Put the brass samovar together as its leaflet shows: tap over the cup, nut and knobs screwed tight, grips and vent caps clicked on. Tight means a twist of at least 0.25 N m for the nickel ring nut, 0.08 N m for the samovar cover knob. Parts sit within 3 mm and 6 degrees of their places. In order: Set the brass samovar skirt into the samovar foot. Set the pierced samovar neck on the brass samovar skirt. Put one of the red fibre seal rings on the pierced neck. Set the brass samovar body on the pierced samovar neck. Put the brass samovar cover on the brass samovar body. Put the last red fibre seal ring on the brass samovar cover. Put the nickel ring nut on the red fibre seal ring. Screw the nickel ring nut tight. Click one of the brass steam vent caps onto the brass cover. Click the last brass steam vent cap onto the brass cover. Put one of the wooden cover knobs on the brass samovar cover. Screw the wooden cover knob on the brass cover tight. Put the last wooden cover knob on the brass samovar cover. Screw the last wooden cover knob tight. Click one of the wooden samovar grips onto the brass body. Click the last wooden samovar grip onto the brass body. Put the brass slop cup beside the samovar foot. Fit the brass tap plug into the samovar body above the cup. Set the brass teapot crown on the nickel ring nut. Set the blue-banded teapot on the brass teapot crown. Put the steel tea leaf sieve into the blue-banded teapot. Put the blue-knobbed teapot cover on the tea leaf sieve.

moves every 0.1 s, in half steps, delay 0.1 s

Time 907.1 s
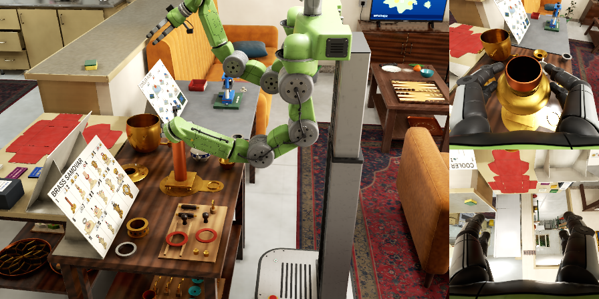C529 R425627732422562510487500401126t518426647i518574647m482574647r482426647e514655716 L447712667489544589599500512065t518540647i518459646m482445646r482555646e535701605

L506578497
L506580497
L504580499
L504576499
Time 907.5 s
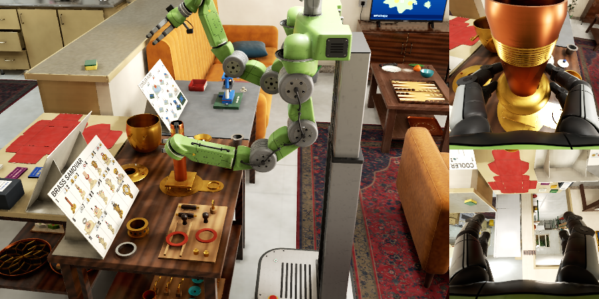C529 R425627732422562510487500401126t518426647i518574647m482574647r482426647e514655716 L447730667489544589599500512065t518540647i518459646m482445646r482555646e536705604

L506578497
L506578497
L506576497
L504570497
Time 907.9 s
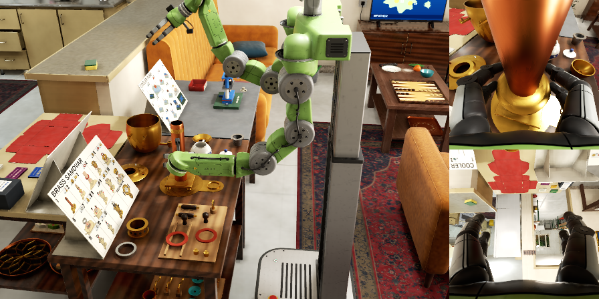C529 R425627732422562510487500401126t518426647i518574647m482574647r482426647e514655716 L447747667489544589599500512065t518540647i518459646m482445646r482555646e535707605

L504554497
L506538499
L506526499
L506520499
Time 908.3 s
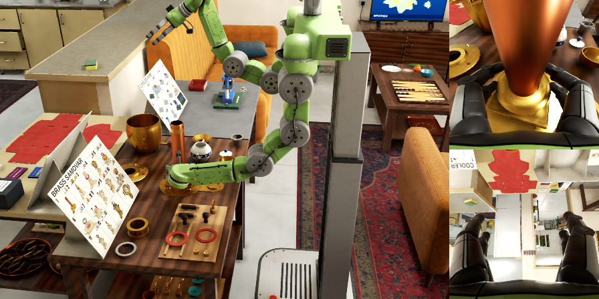C529 R425628732422562510487500401126t518426647i518574647m482574647r482426647e514655716 L447758667489544589599500512065t518540647i518459646m482445646r482554646e533708605

hold
L506502497
hold
hold
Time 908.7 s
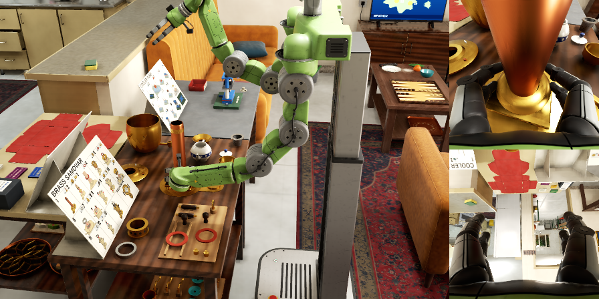C529 R425627732422562510487500401126t518426647i518574647m482574647r482426647e514655716 L447760667489544589599500512065t518540647i518459646m482445646r482555646e532709605

Lt500507500i500493500m500547493r500453493
L506498499t500512500i500488500m500543495r500458495
Lt500516500i500484500m500538498r500463498
Lt500517500i500482500m500532502r500469502
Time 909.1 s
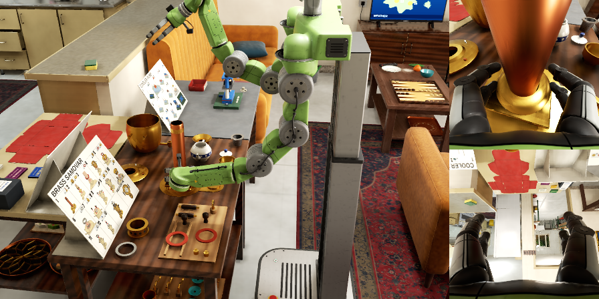C529 R425628732422562510487500401126t518426647i518574647m482574647r482426647e514655716 L447760667489544589599500512088t518552647i518448647m482445646r482555646e533709605

L504498499t500513500m500530503r500471503
L506496497m500528503r500473503
L506488489m500526502r500475502
L507474477i500499500m500525502r500477502
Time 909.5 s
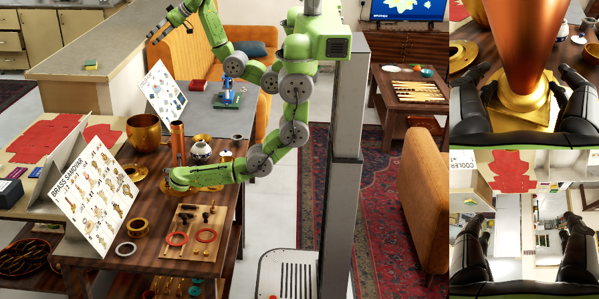C529 R425627732422562510487500401126t518426647i518574647m482574647r482426647e514656716 L448759666489544589599500512113t518565647i518436647m482444649r482554650e533709604

L508456458m500523501r500479501
L511452444m500511500r500489500
L504450435500496500500m500484499r500515499
L497458426500488500500t500490500i500513500m500487496r500513496
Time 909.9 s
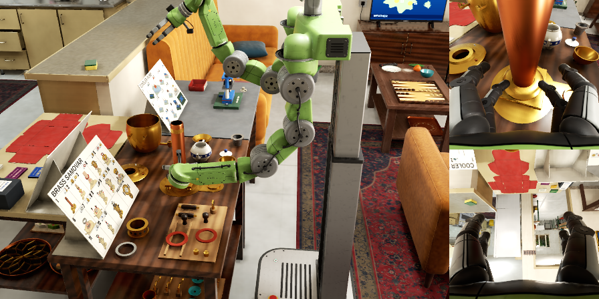C529 R425627732422562510487500401126t518426647i518574647m482574647r482426647e514656716 L448748655487544589599500514114t518565647i518435647m482461651r482539651e537708602

L482480412500474500500t500492500i500508500m500483496r500517496
L469498402500462498500t500495500i500504500m500488497r500512497
L464508396498454498500
L462512397498452500500
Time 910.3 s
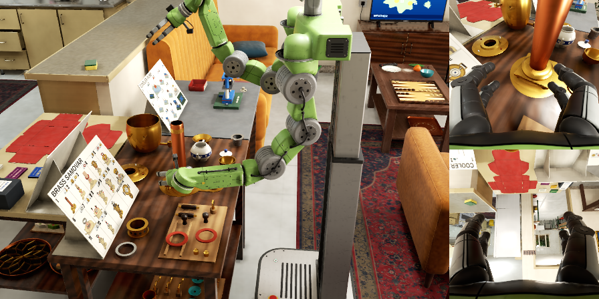C529 R425627732422562510487500401126t518426647i518574647m482574647r482426647e514656716 L441746635466545582592500539099t518558647i518443647m482444647r482556647e543708598

L461512395498450500500
L459512395498450500500
L459514395498450500500
L460514397498450498500
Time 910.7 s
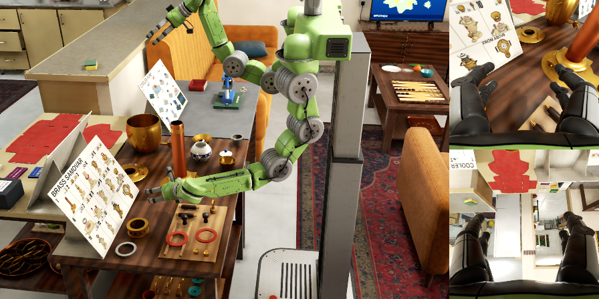C529 R425627732422562510487500401126t518426647i518574647m482574647r482426647e514656716 L432749611439546565573500569099t518558647i518443647m482443647r482558647e546709597

L463510403498452498500
L465510408498456500500
L472508425498464500500
L479506441498470500500
